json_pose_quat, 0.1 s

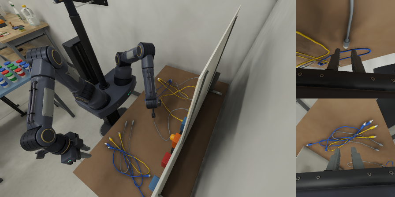R 381 -458 1059, 16 24 -96, -83 56 0, 25. L 400 85 841, -30 57 -76, -89 -46 0, 25. Base. Camera 753 -469 1652, -39 53 -76, 85 53 -6
{"right": {"position": [0.381, -0.458, 1.059], "rotation": [0.131, -0.463, 0.874, 0.071], "gripper": 0.025}, "left": {"position": [0.400, 0.085, 0.841], "rotation": [0.180, -0.803, 0.487, 0.293], "gripper": 0.025}, "base": [0.000, 0.000, 0.000]}

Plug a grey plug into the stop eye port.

{"right": {"position": [0.380, -0.458, 1.059]}, "left": {"position": [0.400, 0.085, 0.824], "rotation": [0.179, -0.803, 0.488, 0.292]}}
